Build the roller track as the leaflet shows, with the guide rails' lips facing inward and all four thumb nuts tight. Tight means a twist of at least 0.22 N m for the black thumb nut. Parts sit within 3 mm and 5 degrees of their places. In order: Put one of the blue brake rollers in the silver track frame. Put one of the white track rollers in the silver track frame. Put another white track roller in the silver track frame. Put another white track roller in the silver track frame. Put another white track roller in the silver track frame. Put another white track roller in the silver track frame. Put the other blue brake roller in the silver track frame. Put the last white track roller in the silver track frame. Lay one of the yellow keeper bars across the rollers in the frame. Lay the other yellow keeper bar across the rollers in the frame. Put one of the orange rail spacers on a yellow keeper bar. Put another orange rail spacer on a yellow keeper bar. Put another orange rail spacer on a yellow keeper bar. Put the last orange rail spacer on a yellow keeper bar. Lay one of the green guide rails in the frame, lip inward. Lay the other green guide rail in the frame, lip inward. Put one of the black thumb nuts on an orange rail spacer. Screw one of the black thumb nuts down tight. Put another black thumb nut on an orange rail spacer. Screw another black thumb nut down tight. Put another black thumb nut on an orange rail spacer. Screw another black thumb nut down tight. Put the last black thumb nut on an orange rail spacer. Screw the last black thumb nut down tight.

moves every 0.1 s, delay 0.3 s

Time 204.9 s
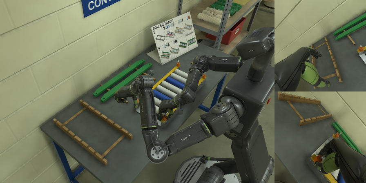C543 R544761476500600500405500531009t515529624i515562626m507545563r490543556l478542551e600712538 L492716460500600500588500452076t515499625i523409626m507406625r490460566l479461560e527711387

Rm499500508r500499504l501498505 Lt500496500i500502500m500503500
R501500499m499500508l501499503 Li500502500m500502500
Ri500499500m500500507r500500502 Lt501487499i500508499m500507499r500499498l500499498
R501497499m500501508l500500502 L501500502t500496500i500502500m500503500r500499500l500499500
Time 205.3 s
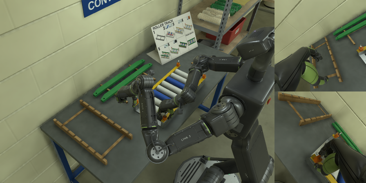C543 R544761476500600499405500531019t515523625i515571625m507543567r490541561l478540554e600712538 L492716460500600500588500452055t515489624i523419626m506418625r490460566l479461560e527711387

R501487500m500502508r500500502 L499507512500501500500t500502500i500497500m500498500r500500501
R502475500m499503506r500500502l500500502 L496515524500502500500l500500501
R503464503m500501503r500500502 L493522536500503501500
R506457509501501500500m500500499r500500502l501500502e496467510 L492528544500504501500
